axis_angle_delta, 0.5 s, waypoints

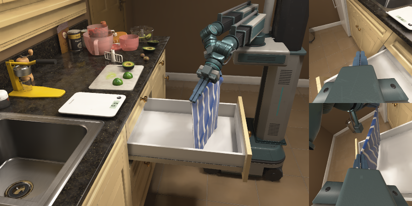R 237 588 936, -25 77 -59, 84 -13 -52, 2. L 333 835 929, 41 67 -62, 89 -43 13, 2. Camera 289 1776 1420, 18 -86 -48, -98 -19 -3

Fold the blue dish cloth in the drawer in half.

right position: 0.0 0.0 -2.6; rotation: -0.43 -0.07 0.90 0.5; gripper: 0.5
left position: 0.0 0.0 -2.6; rotation: -0.70 -0.71 0.10 0.8; gripper: 0.5
